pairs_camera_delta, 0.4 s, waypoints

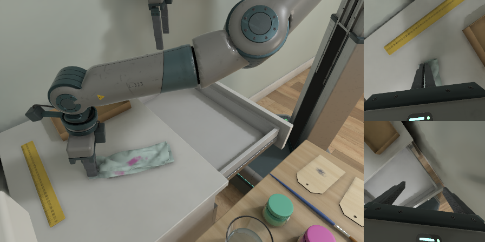R -72 -317 849, 4 72 69, 11 -69 71, 128. L -237 129 589, -14 72 68, -21 -69 69, 5. Camera 1268, -4 -72 -69

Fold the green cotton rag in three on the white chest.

R: position x=+0 y=+0 z=+0 | L: position x=+3 y=-3 z=-12 rotation rx=+1.3 ry=-0.9 rz=+0.9 grip=-5
